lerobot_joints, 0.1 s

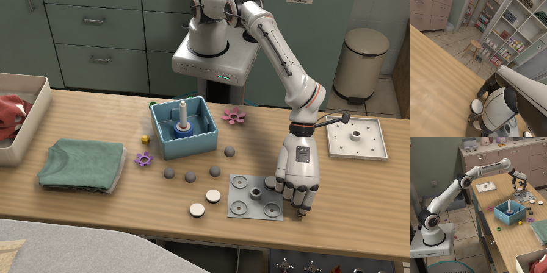R joints -38 56 41 -35 59 16, 759 498 22, 0 -1 -100, 97 23 0, 32, tips 21 30 176, 21 106 178, 9 62 103, -14 56 91, -31 56 81. Torso joints 397. Camera 1607 500 1087, -66 -22 -72, -32 95 1
{"j1.pos": -37.8, "j2.pos": 55.8, "j3.pos": 40.9, "j4.pos": -34.6, "j5.pos": 59.1, "j6.pos": 16.1, "grip.pos": 24, "thumb_x.pos": 21.0, "thumb_y.pos": 30.4, "thumb_z.pos": 176.5, "index_x.pos": 21.2, "index_y.pos": 106.0, "index_z.pos": 178.1, "middle_x.pos": 8.8, "middle_y.pos": 62.1, "middle_z.pos": 102.6, "ring_x.pos": -14.0, "ring_y.pos": 56.5, "ring_z.pos": 90.6, "little_x.pos": -30.8, "little_y.pos": 56.3, "little_z.pos": 81.1, "t1.pos": 397.2}

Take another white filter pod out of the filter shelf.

{"j1.pos": -37.8, "j2.pos": 55.8, "j3.pos": 40.9, "j4.pos": -34.6, "j5.pos": 59.2, "j6.pos": 16.0, "grip.pos": 23, "thumb_x.pos": 21.2, "thumb_y.pos": 29.8, "thumb_z.pos": 176.5, "index_x.pos": 21.2, "index_y.pos": 102.9, "index_z.pos": 178.0, "middle_x.pos": 8.7, "middle_y.pos": 62.2, "middle_z.pos": 104.8, "ring_x.pos": -14.0, "ring_y.pos": 56.5, "ring_z.pos": 93.6, "little_x.pos": -30.3, "little_y.pos": 56.4, "little_z.pos": 83.1, "t1.pos": 397.2}
